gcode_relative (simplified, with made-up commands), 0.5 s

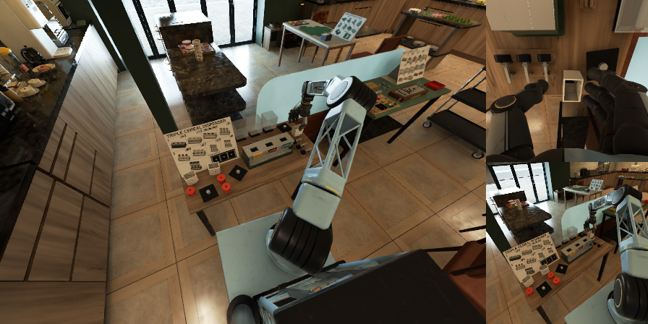R 792 -482 141, 3 1 -100, 100 6 3, 68, tips 0 -47 176, 30 45 178, 0 44 178, -30 45 178. Base. Camera 10 181 938, 57 -18 -80, -30 -96 0

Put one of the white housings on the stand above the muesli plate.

G91 G1 X11.1 Y-31.7 Z-16.0 A-0.1 B-0.1 C-0.7 S67.8
